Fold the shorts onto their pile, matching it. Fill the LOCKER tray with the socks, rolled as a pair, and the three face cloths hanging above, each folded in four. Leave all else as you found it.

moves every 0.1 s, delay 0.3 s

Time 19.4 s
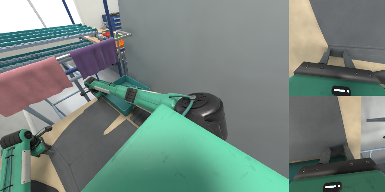C549 R400675388500600500424500566044e484612347 L351675288500600500576500435044e396638208 E450548

R503501497500500500490 L503502497500500500490
R505501495500500500490 L505501495500500500490
R505501496500500500496 L504501496500500500490
L502501498
hold
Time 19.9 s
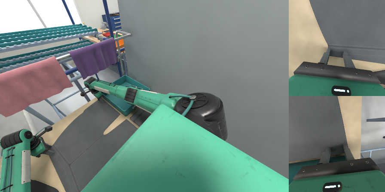C549 R400675388500600500424500566043e484612347 L351675288500600500576500435044e396638208 E450548

R501501500
hold
hold
R503501498500500500490 L503501497499500500490
R505501497 L505501496
R505501497500500500495
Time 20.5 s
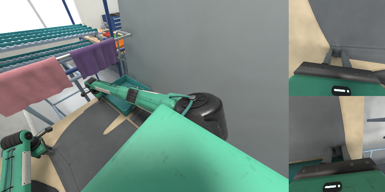C549 R401675387500600500424500565031e485613347 L352675287500600500576500435030e397638207 E450548

L502501498500500500500
hold
L501501499500500500497
hold
hold
